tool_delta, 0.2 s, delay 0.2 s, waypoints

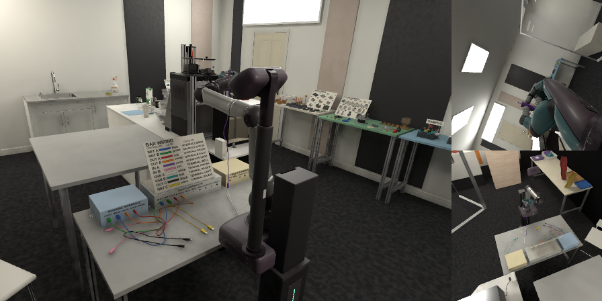R 25 123 1522, 8 -38 92, 100 0 -8, 0, tips 18 36 107, 19 56 108, 6 45 62, -10 43 55, -22 42 51. Base. Camera 901, 1 34 94, 100 -4 0

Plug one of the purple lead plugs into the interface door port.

R496492500511497504501t501508497i501491495m500499501r500500500l500500500 B500500500
